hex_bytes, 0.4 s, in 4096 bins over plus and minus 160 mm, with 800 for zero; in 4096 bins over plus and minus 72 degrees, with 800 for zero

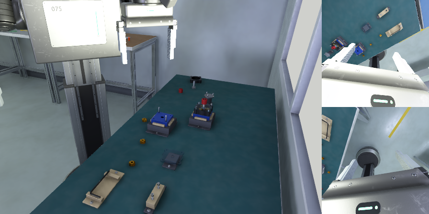R -459 260 494, 0 100 0, -93 0 -36, 110. L -31 155 563, 0 100 0, -93 0 -36, 110. Base. Camera 515, 0 47 88, 100 -1 0

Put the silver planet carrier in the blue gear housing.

80C7F08018008008000007FF7EB7FE80080080000080380096E
